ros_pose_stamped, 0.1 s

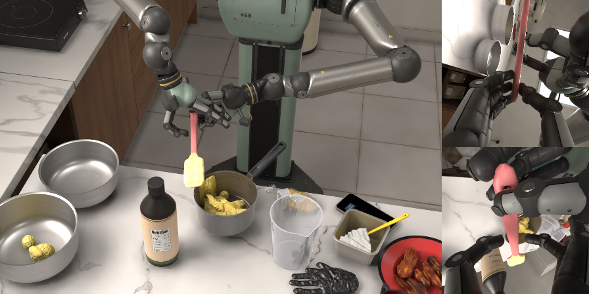R 658 -97 222, 19 43 -88, -18 90 40, 31, tips 0 -27 129, 23 91 138, 0 22 131, -23 92 137. L 585 -119 234, 51 -85 -11, 19 -2 98, 3, tips 0 10 144, 23 -10 147, 0 -10 147, -23 -3 145. Camera 1923 233 1354, -73 -15 -67, -20 98 0
right_pose: {position: {x: 0.6583, y: -0.0971, z: 0.2223}, orientation: {x: -0.066, y: 0.967, z: 0.216, w: 0.114}}
right_gripper: {position: 0.0313}
right_thumb: {thumb_x: 0.0000, thumb_y: -0.0269, thumb_z: 0.1291}
right_index: {index_x: 0.0230, index_y: 0.0908, index_z: 0.1377}
right_middle: {middle_x: 0.0000, middle_y: 0.0222, middle_z: 0.1308}
right_ring: {ring_x: -0.0230, ring_y: 0.0918, ring_z: 0.1371}
left_pose: {position: {x: 0.5848, y: -0.1185, z: 0.2338}, orientation: {x: 0.701, y: 0.253, z: 0.127, w: 0.654}}
left_gripper: {position: 0.0028}
left_thumb: {thumb_x: 0.0000, thumb_y: 0.0102, thumb_z: 0.1437}
left_index: {index_x: 0.0230, index_y: -0.0096, index_z: 0.1466}
left_middle: {middle_x: 0.0000, middle_y: -0.0104, middle_z: 0.1469}
left_ring: {ring_x: -0.0230, ring_y: -0.0034, ring_z: 0.1448}

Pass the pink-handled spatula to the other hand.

right_pose: {position: {x: 0.6583, y: -0.0972, z: 0.2224}, orientation: {x: -0.066, y: 0.967, z: 0.216, w: 0.114}}
right_gripper: {position: 0.0454}
right_thumb: {thumb_x: 0.0000, thumb_y: -0.0329, thumb_z: 0.1291}
right_index: {index_x: 0.0230, index_y: 0.0998, index_z: 0.1317}
right_middle: {middle_x: 0.0000, middle_y: 0.0299, middle_z: 0.1310}
right_ring: {ring_x: -0.0230, ring_y: 0.0998, ring_z: 0.1311}
left_pose: {position: {x: 0.5848, y: -0.1184, z: 0.2337}, orientation: {x: 0.701, y: 0.252, z: 0.128, w: 0.654}}
left_gripper: {position: 0.0000}
left_thumb: {thumb_x: 0.0000, thumb_y: -0.0153, thumb_z: 0.1285}
left_index: {index_x: 0.0230, index_y: 0.0084, index_z: 0.1386}
left_middle: {middle_x: 0.0000, middle_y: 0.0087, middle_z: 0.1379}
left_ring: {ring_x: -0.0230, ring_y: 0.0056, ring_z: 0.1408}
